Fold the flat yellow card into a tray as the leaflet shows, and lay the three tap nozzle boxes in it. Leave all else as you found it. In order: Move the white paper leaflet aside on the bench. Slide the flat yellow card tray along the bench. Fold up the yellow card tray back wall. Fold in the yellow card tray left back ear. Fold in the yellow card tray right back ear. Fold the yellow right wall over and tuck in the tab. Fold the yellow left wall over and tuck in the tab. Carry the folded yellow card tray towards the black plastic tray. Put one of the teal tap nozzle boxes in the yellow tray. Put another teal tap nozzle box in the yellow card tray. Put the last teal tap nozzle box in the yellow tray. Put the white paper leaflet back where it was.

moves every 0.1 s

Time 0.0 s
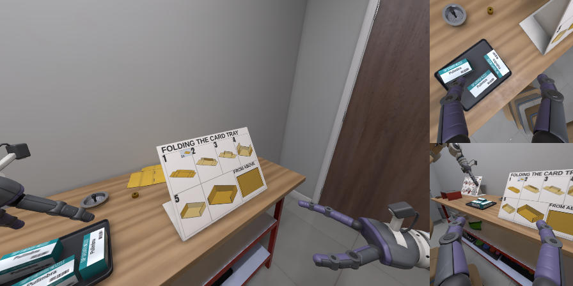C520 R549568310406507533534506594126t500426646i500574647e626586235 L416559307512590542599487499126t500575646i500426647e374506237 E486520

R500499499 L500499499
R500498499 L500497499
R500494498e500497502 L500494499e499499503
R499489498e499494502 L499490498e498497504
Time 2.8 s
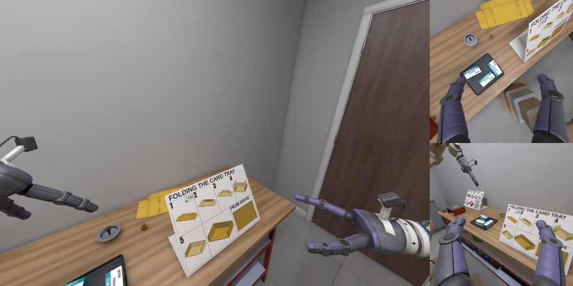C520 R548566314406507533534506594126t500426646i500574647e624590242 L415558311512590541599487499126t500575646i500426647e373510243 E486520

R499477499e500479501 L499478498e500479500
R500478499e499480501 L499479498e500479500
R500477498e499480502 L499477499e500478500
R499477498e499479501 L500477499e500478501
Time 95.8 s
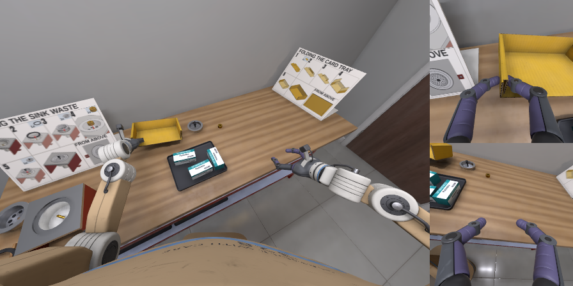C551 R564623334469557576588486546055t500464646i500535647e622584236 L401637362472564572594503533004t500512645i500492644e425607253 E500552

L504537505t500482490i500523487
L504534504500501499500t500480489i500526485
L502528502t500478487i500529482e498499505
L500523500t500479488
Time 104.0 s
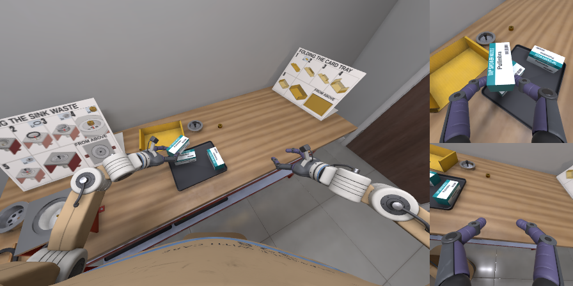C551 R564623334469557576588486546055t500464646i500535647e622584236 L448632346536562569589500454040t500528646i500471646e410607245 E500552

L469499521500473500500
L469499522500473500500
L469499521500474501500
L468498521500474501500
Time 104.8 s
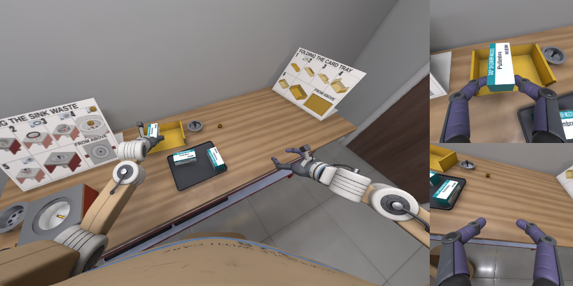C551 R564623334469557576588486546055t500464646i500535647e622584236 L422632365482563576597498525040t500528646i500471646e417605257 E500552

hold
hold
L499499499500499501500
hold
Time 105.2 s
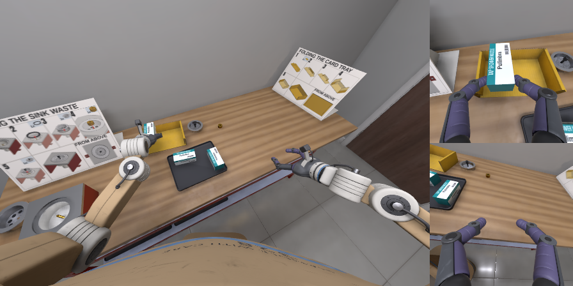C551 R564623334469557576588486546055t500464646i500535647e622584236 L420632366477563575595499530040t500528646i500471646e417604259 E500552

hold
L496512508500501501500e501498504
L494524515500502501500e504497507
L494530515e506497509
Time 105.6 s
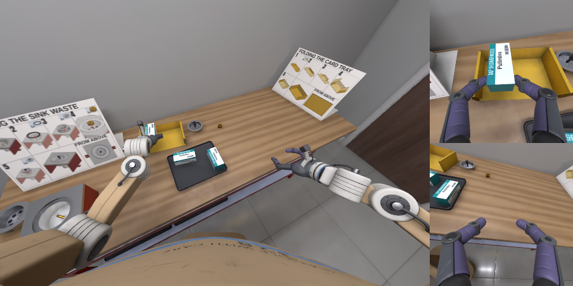C551 R564623334469557576588486546055t500464646i500535647e622584236 L418637370476563574596501530040t500528646i500471646e418604261 E500552

L496528511500501499500
L497525508
L497522506
L498519503
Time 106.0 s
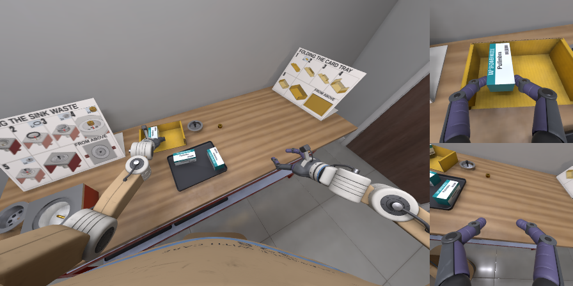C551 R564623334469557576588486546055t500464646i500535647e622584236 L417648374477563574596500529040t500528646i500471646e420603264 E500552

L498514501
L499507500
hold
hold
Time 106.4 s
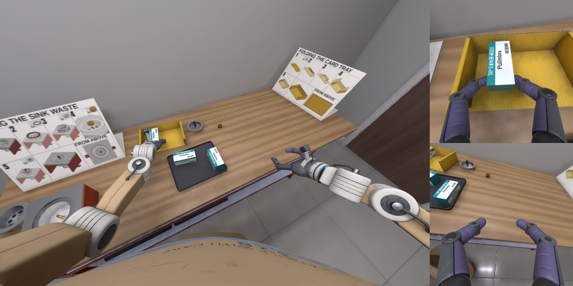C551 R564623334469557576588486546055t500464646i500535647e622584236 L417652374477563575596500529040t500528646i500471646e421602265 E500552

hold
Lt500487496i500521494
Lt500501500i500501500
Lt500502500i500498500
Lt500503500i500496500
Lt500503500i500496500
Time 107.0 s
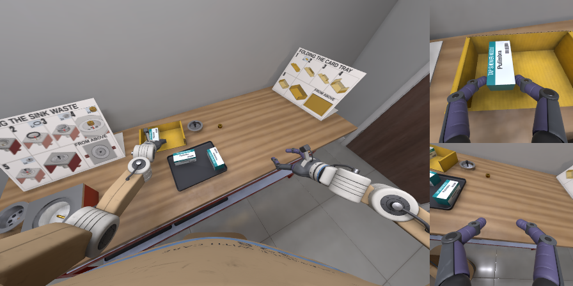C551 R564623334469557576588486546055t500464646i500535647e622584236 L417652374478563575596500529048t500532646i500467646e421602265 E500552

Li500498500
Lt500502500
Lt500502500
L500493495
L503482489
L504470485500502500500
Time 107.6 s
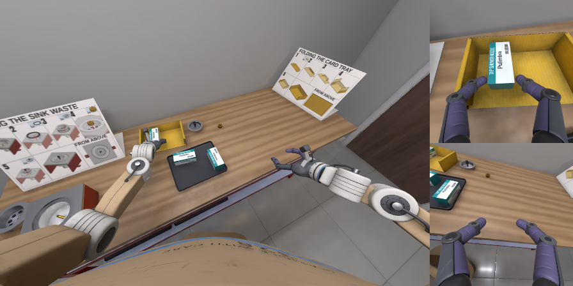C551 R564623334469557576588486546055t500464646i500535647e622584236 L418649372478563575596500529052t500535646i500466646e421603263 E500552

L505463485500506500500e486504485
L507468486500513499500
L510480486501522499500
L511490485501529500500
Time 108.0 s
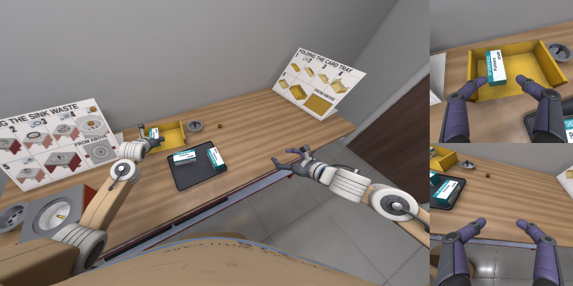C551 R564623334469557576588486546055t500464646i500535647e622584236 L422638367491563577599499512052t500535646i500466646e415606255 E500552

L511496484501531500500
L512498484501532499500e478496498
L513498484501532498500
L512498484500532498500
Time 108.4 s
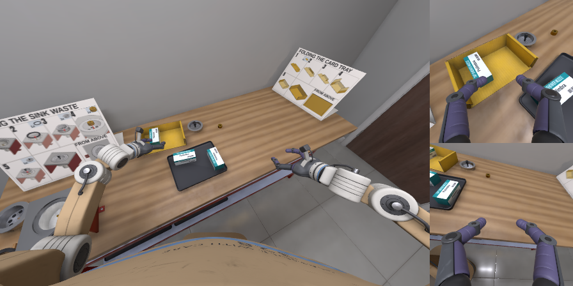C551 R564623334469557576588486546055t500464646i500535647e622584236 L428636361524561575595500469052t500535646i500466646e408605252 E500552

L512498484500532498500
L513498484500531498500
L514498485500532498500
L514497485500532498500
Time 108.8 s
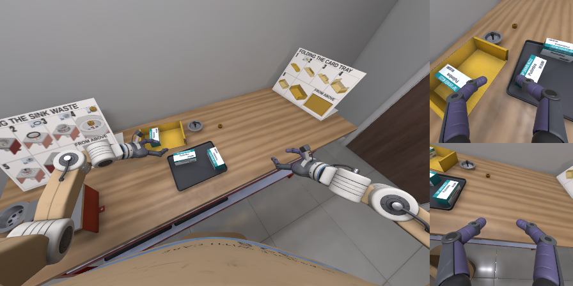C551 R564623334469557576588486546055t500464646i500535647e622584236 L434636355554560558573500432052t500535646i500466646e398598260 E500552

L514496485500531499500e478468538
L514496485500532499500e480461542
L514497485500532499500e487455549
L509497488500525499500e497461542
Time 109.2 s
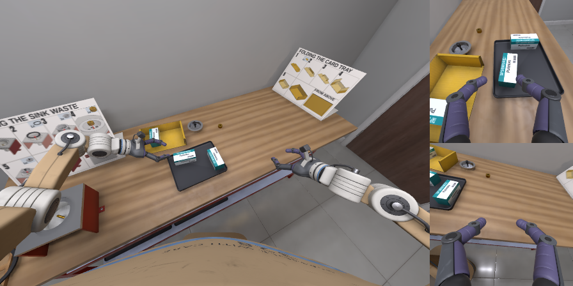C551 R564623334469557576588486546055t500464646i500535647e622584236 L441636349575559530537500407052t500535646i500466646e391585276 E500552

hold
hold
hold
hold
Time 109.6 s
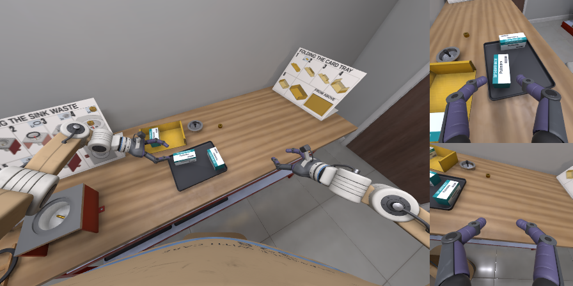C551 R564623334469557576588486546055t500464646i500535647e622584236 L442635347578559522527500404052t500535646i500466646e391579281 E500552

hold
hold
L501498498
hold
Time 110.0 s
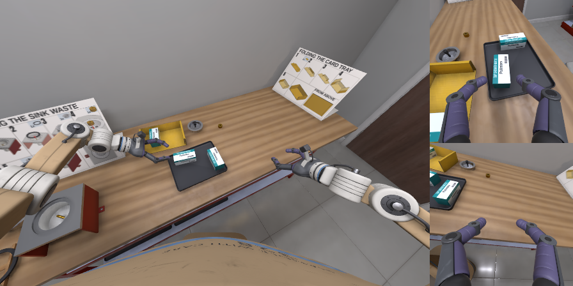C551 R564623334469557576588486546055t500464646i500535647e622584236 L442635347578559522527500404052t500535646i500466646e391579281 E500552

hold
hold
L506513500500501500500t500501500i500498500
L512527502
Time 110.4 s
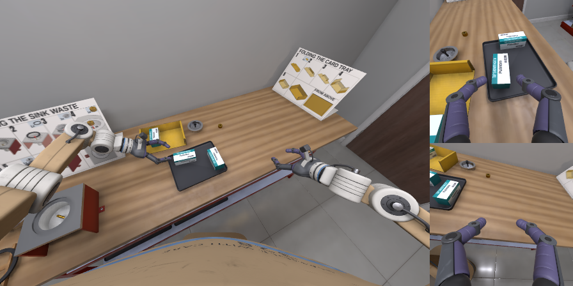C551 R564623334469557576588486546055t500464646i500535647e622584236 L444639347578559521526499404053t500535646i500465646e392579282 E500552

L514530503e524493521
L512526502500500500500t500501500e527490522
L509522502e529489522
L507519502e527493516
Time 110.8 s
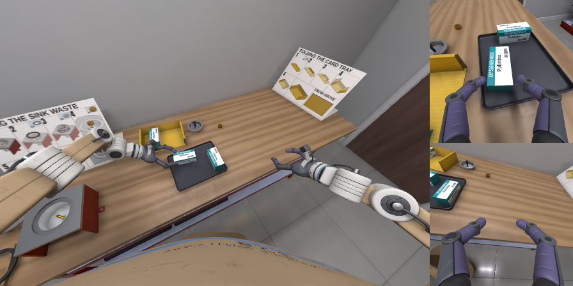C551 R564623334469557576588486546055t500464646i500535647e622584236 L448650349579558521526499403055t500536646i500464646e402576290 E500552

L503510501501500501500e517497508
L501503498
hold
L500499498
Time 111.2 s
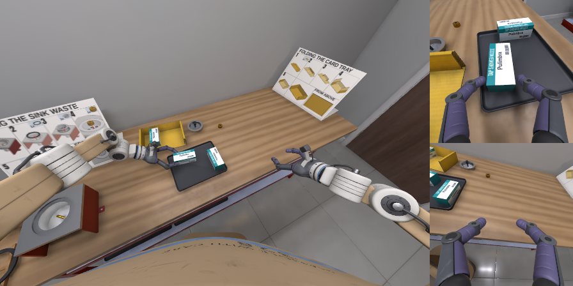C551 R564623334469557576588486546055t500464646i500535647e622584236 L449652349578558521526500403055t500536646i500464646e406575293 E500552

hold
hold
hold
hold
L500497497
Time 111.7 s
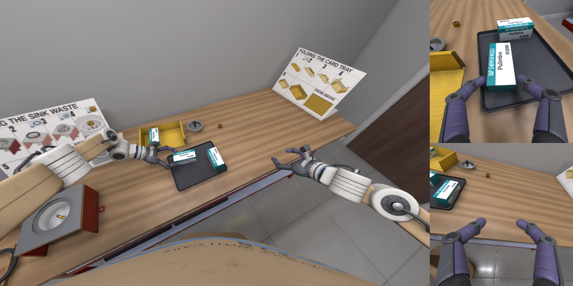C551 R564623334469557576588486546055t500464646i500535647e622584236 L449652349578559521526500403055t500536646i500464646e407575293 E500552

L499497496
hold
hold
hold
L501498498t500488500i500512500
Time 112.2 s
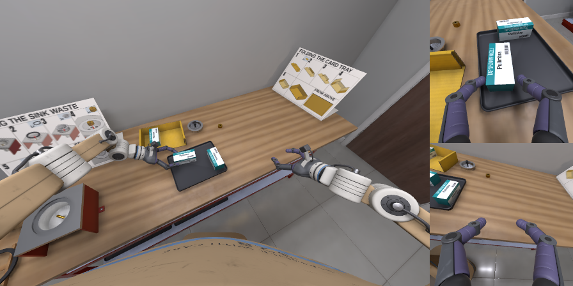C551 R564623334469557576588486546055t500464646i500535647e622584236 L449652349578559521526500403055t500536646i500464646e406575292 E500552

hold
L501498498500499500500t500488500i500512500
Lt500496499i500508498
L500498498t500486495i500523492
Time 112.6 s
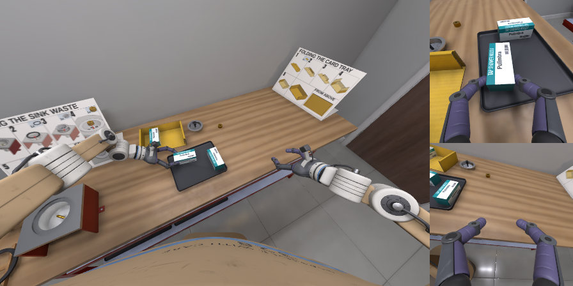C551 R564623334469557576588486546055t500464646i500535647e622584236 L449652349578559522527500404043t500529647i500469648e406575292 E500552

L500497498t500477491i500536485
L501493498t500474490i500538484e494501497
L502485497t500473489i500539483
L501472497t500473490
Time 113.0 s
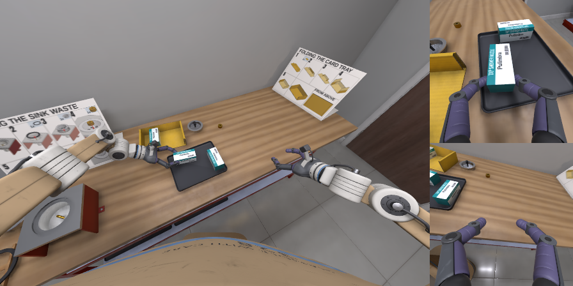C551 R564623334469557576588486546055t500464646i500535647e622584236 L450650349578559522527500404040t500528646i500471646e403577290 E500552

L498460498501499500500t500474490e470514474
L495460500501492500500e471518467
L496467502500485499500
L494478504500478499500
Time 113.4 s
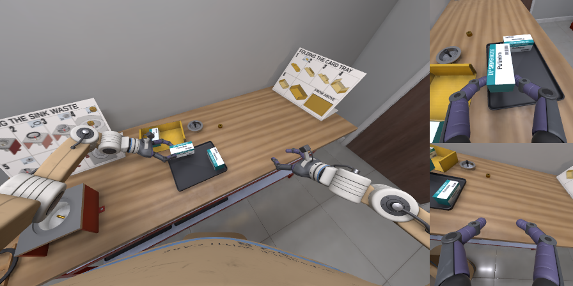C551 R564623334469557576588486546055t500464646i500535647e622584236 L448636350574560530537500407040t500528645i500471646e392585276 E500552

L494487506501476499500
L494493506501475499500
L495496507501475499500
L495497507501474499500
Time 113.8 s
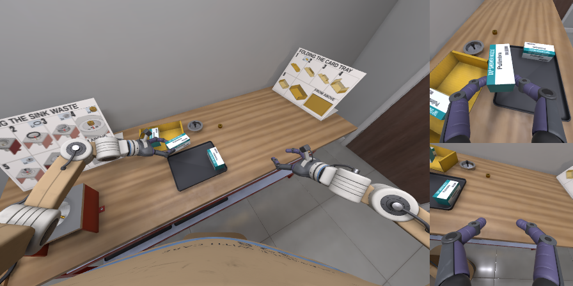C551 R564623334469557576588486546055t500464646i500535647e622584236 L445633353560560553566500425040t500528645i500471646e392594263 E500552

L494498507501474499500
L494498507501474499500
L494498507501474500500
L495498507501474500500
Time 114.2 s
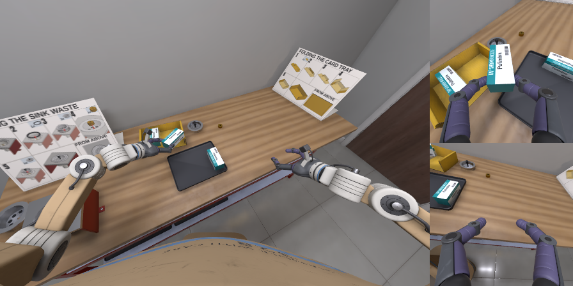C551 R564623334469557576588486546055t500464646i500535647e622584236 L441633357537559572589500454040t500528645i500471646e399601253 E500552

L495498507501475500500
L495498507501474500500
L495498508500474501500
L495499508500474501500
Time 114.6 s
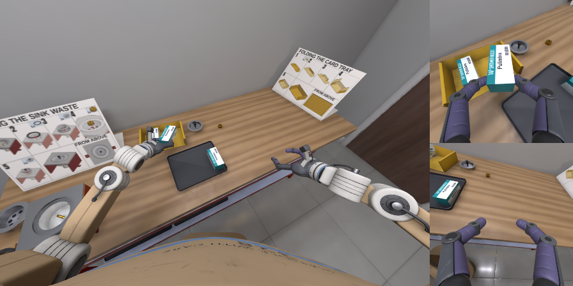C551 R564623334469557576588486546055t500464646i500535647e622584236 L438632361513559580599499484040t500528645i500471646e410606250 E500552

L495499508500475501500
L495499508501474501500
L495498508501476501500
L497498505500484502500
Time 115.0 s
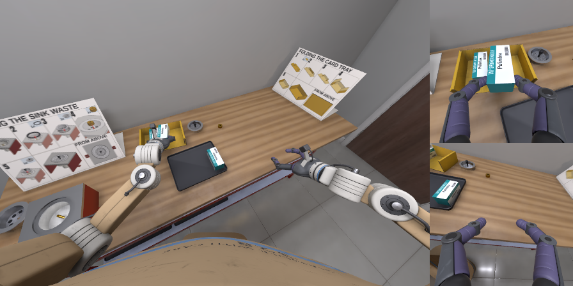C551 R564623334469557576588486546055t500464646i500535647e622584236 L435632364482559579597498523040t500528645i500471646e420605259 E500552

L499498502500493502500
L499498500
hold
hold
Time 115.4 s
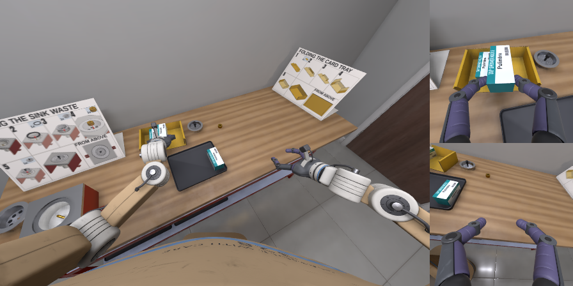C551 R564623334469557576588486546055t500464646i500535647e622584236 L434632365476559577596500529040t500528645i500471646e422604262 E500552

hold
L500499500
L499499501
hold
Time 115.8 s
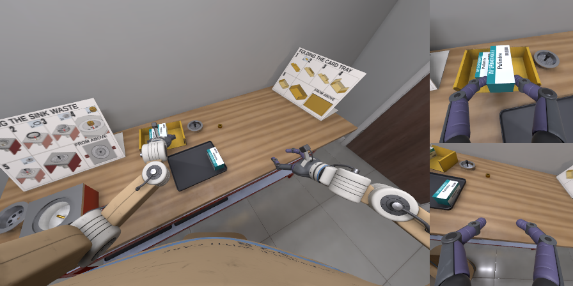C551 R564623334469557576588486546055t500464646i500535647e622584236 L435632365476559577596500529040t500528645i500471646e423604262 E500552

hold
hold
L497513505
L496528510500499500500
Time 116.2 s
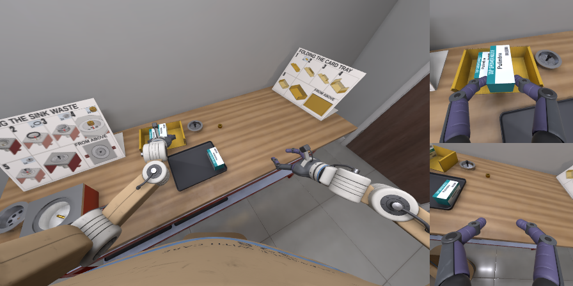C551 R564623334469557576588486546055t500464646i500535647e622584236 L434636367476559577596500530040t500528645i500471646e423604263 E500552

L496534511
L497531510e505497507
L496526506
L495521502
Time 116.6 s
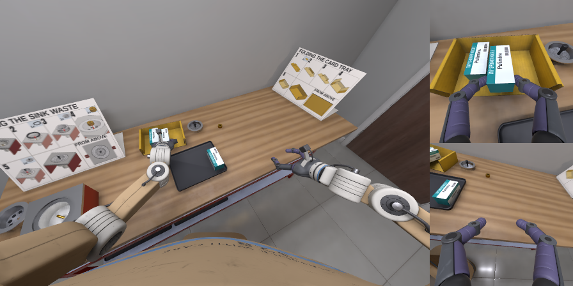C551 R564623334469557576588486546055t500464646i500535647e622584236 L432649371475559577595500530040t500528645i500471646e426603264 E500552

L491512498
L485505495
L481501493
L480500493
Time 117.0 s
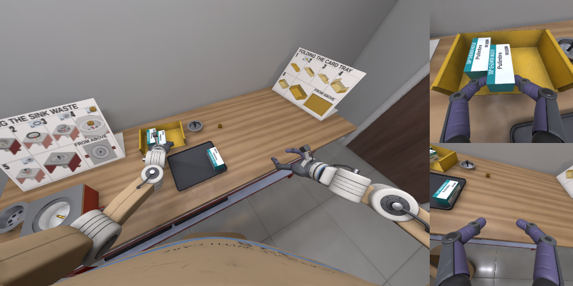C551 R564623334469557576588486546055t500464646i500535647e622584236 L427651369476559577595500530040t500528645i500471646e423604262 E500552

L482501494
L485502496
L491502497
L496500498
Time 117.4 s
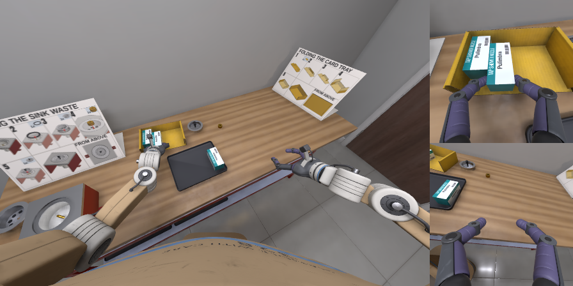C551 R564623334469557576588486546055t500464646i500535647e622584236 L422652368476559577595500530040t500528645i500471646e420604260 E500552

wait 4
L499499498
hold
hold
hold
Lt500487496i500521494
Lt500501500i500501500
Lt500502500i500498500
Lt500503500i500496500
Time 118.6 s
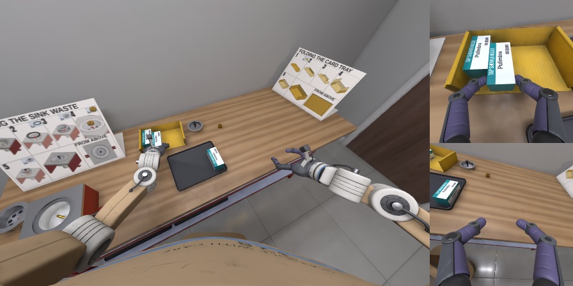C551 R564623334469557576588486546055t500464646i500535647e622584236 L422652368476559577595500530045t500530646i500469647e419604260 E500552

Lt500503500i500496500
hold
Lt500502500i500499500
hold
L500492496t500501500
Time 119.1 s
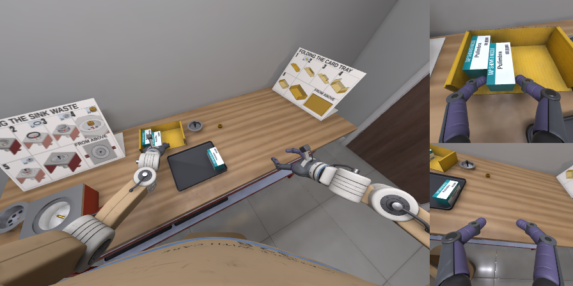C551 R564623334469557576588486546055t500464646i500535647e622584236 L422652368476559577595500530052t500534646i500466647e419604260 E500552

L503479489t500501500
L503468482e489503488
L503462476e485502487
L502468466
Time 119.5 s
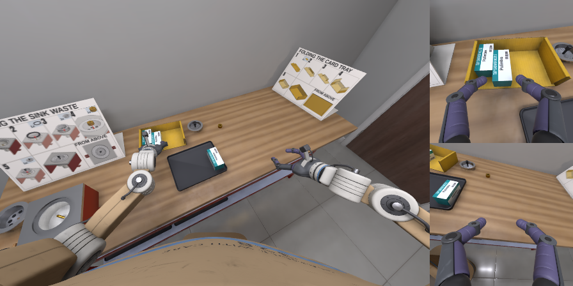C551 R564623334469557576588486546055t500464646i500535647e622584236 L423639360476559577595500530052t500535646i500466647e415606255 E500552

L501481454501500500500
L501493445
L501497442502499501500
L501497443e495502462
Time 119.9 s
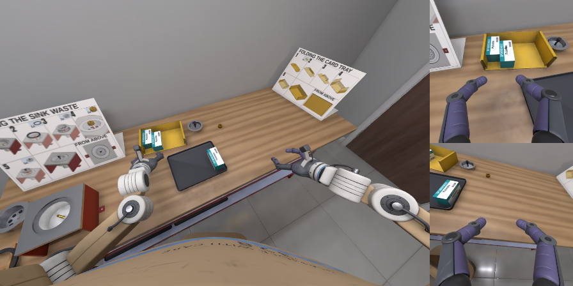C551 R564623335469557576588486546055t500464646i500535647e622584236 L425636339476557579596499529052t500535646i500466647e411607241 E500552

L501497441501499501500e497500457
L501498441501500501500e507498446
L500498442e515494436
L500497454501499501500e512492449
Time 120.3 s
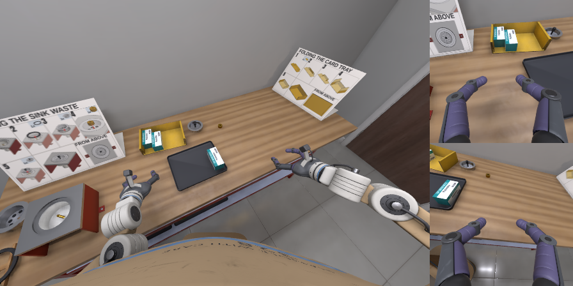C551 R564623335469557576588486546055t500464646i500535647e622584237 L425635315477557579596499529052t500535646i500466647e412606219 E500552

L499498476e506494476
hold
hold
hold
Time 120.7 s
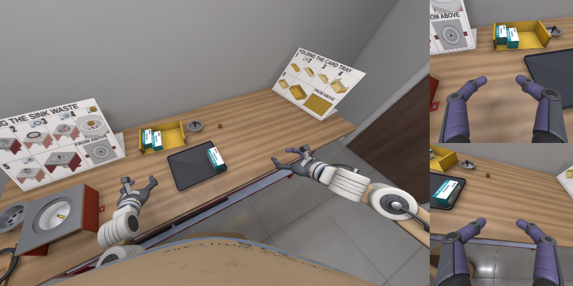C551 R564623335469557576588486546055t500464646i500535647e622584237 L425635312475556579596500530052t500535646i500466647e413605213 E500552

hold
hold
B501495501
B504486502
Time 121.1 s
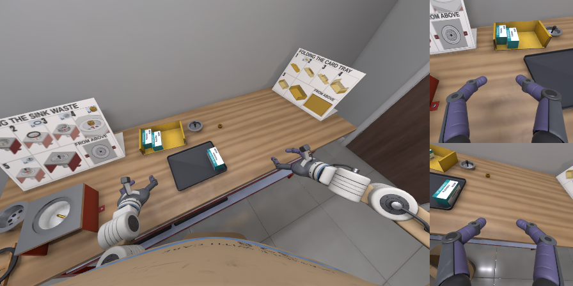C551 R564623335470557576588485546055t500464646i500535647e622584237 L426635312476556579595500530052t500535646i500466647e414605213 E500552

B507475504
B509465506
B512455508
B514448509
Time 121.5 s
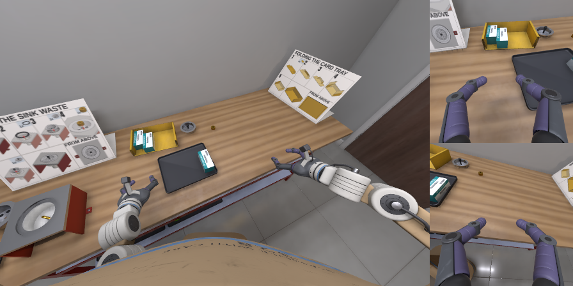C551 R564623335470557576588486546055t500464646i500535647e620584236 L426635313476556579595500530052t500535646i500466647e411605213 E500552

B516441510
B517437511
B519433512
B519430513
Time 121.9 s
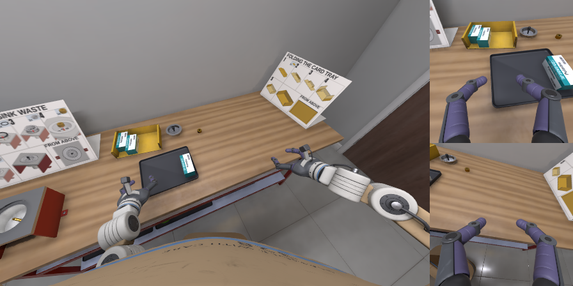C551 R564623335469557576588486546055t500464646i500535647e622585237 L425635312475556579595500530052t500535646i500466647e414605213 E500552

B519430513
B519432512
B517438510
B516440510
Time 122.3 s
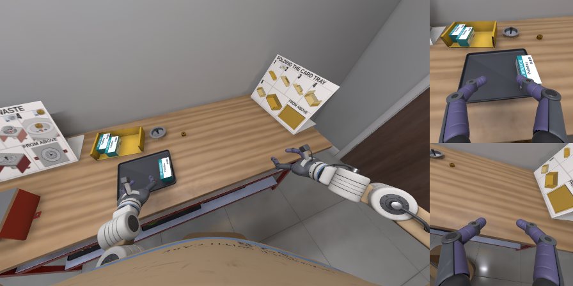C551 R563624335469557576588486546055t500464646i500535647e618584235 L425635312475556579595500530052t500535646i500466647e410605212 E500552

B514449509
B512456508
B509466506
B506476504
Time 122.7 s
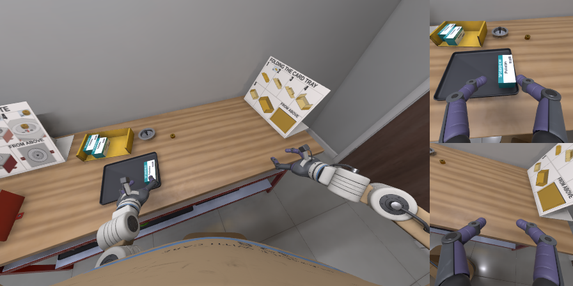C551 R563623335469557576588486546055t500464646i500535647e619585236 L424635312475556579595500530052t500535646i500466647e410605212 E500552

B504487502
L498499499
hold
hold
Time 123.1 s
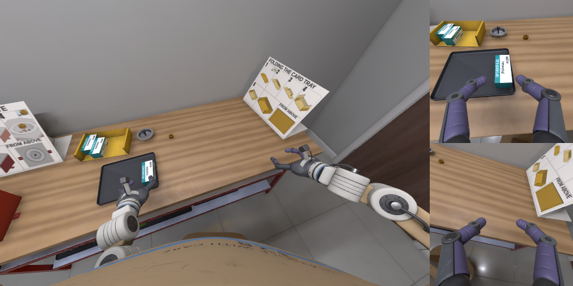C551 R563623335469557576588486546055t500464646i500535647e622585237 L425635312475556579595500530052t500535646i500466647e413605213 E500552

hold
hold
hold
hold
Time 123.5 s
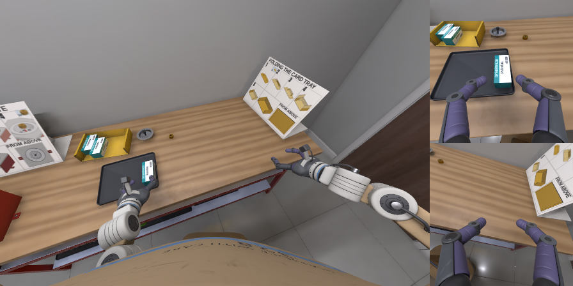C551 R564623335469557576588486546055t500464646i500535647e621584237 L425635312475556579595500530052t500535646i500466647e413605213 E500552

hold
L498513507t500502500i500499500
L497527514
L495532516
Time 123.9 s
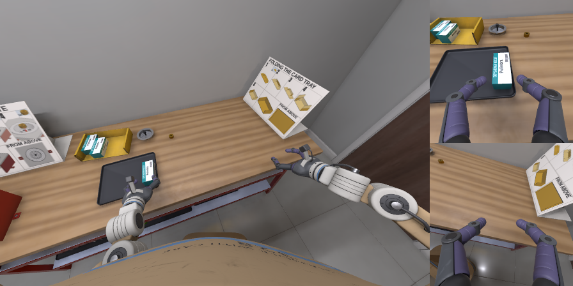C551 R564623335469557576588486546055t500464646i500535647e622584237 L425642316475556579595500530054t500536646i500465647e412605216 E500552

L495528513i500499500
L496524510
L497520507
L497512504
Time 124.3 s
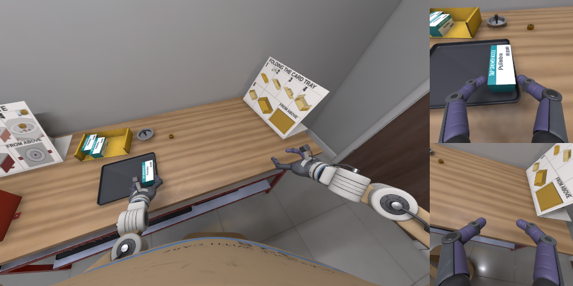C551 R564623335469557576588486546055t500464646i500535647e622584237 L423652321475556579595500530055t500536646i500465647e410606220 E500552

hold
hold
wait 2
L500499500t500494500i500506500
L501499500t500488500i500512500
